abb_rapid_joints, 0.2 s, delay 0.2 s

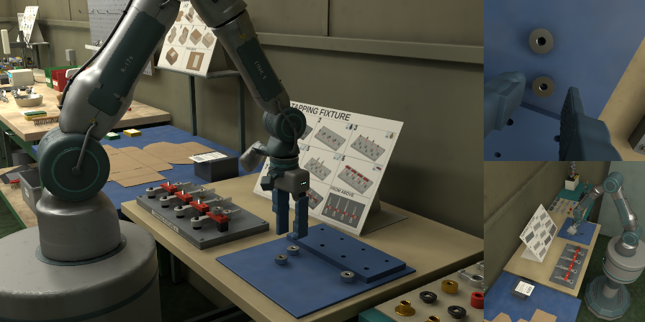R joints 17 28 123 0 29 -17, 457 -128 56, 0 0 -100, 0 100 0, 40. Torso joints 225. Base. Camera -344 -984 560, 60 75 -28, 78 -63 -3
MoveAbsJ [16.7,28.3,122.7,0.0,28.9,-16.5], vmax, fine, tool0;
g_MoveTo 39.9;
Set_torso [225.5];
Set_base [0.0,0.0,0.0];

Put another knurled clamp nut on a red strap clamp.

MoveAbsJ [17.4,30.0,122.2,0.0,27.8,-23.2], vmax, fine, tool0;
Set_base [-0.2,0.0,0.0];
